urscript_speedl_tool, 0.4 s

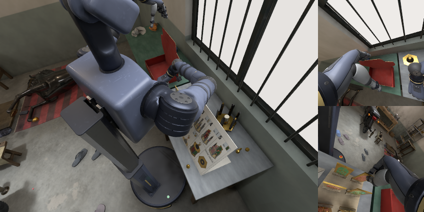R -80 792 725, -7 100 -1, -97 -7 -21, 0, tips 15 37 125, 17 51 125, 6 44 73, -10 40 65, -21 39 59. L -53 382 880, 0 100 0, -67 0 -74, 96, tips 15 12 123, 21 -106 124, 4 -106 125, -13 -107 122, -28 -104 102. Base. Camera 1733, -11 79 60, 99 14 0

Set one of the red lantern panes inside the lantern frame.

speedl(in_tool([0.006, -0.005, -0.219, 0.00, 0.00, 0.00]), a=5) # right
rq_move(255) # right
set_thumb([0.000, 0.014, -0.004]) # right
set_index([0.000, -0.010, -0.005]) # right
set_middle([0.000, 0.000, -0.006]) # right
set_ring([0.000, -0.002, -0.009]) # right
set_little([0.003, 0.003, -0.007]) # right
speedl(in_tool([0.000, 0.000, 0.000, 0.00, 0.00, 0.00]), a=5) # left
rq_move(0) # left
set_thumb([0.000, 0.000, 0.000]) # left
set_index([0.000, 0.000, 0.000]) # left
set_middle([0.000, 0.000, 0.000]) # left
set_ring([0.000, 0.000, 0.000]) # left
set_little([0.000, 0.000, 0.000]) # left
set_base([0.000, 0.000, 0.000])
